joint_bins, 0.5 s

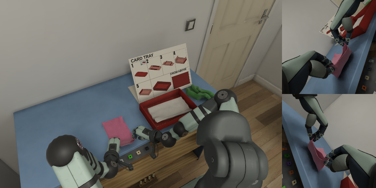R joints 108 36 48 129 -1 53 -67, 485 -30 68, 40 24 -88, 77 43 47, 0, tips 12 39 102, 18 47 105, 3 45 103, -11 43 102. L joints 129 9 9 131 -34 54 -53, 485 70 67, 41 -21 -89, -79 39 -46, 0, tips 13 -37 102, 17 -48 105, 3 -46 104, -11 -44 102. Torso joints 732. Base. Camera 8 190 911, 63 -33 -71, -46 -89 0

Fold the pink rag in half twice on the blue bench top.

154 117 152 84 201 51 198 0 128 128 128 128 128 128 128 128 128 128 128 128 158 119 135 85 185 43 212 0 128 128 128 128 128 128 128 129 128 128 129 128 130 128 128 128
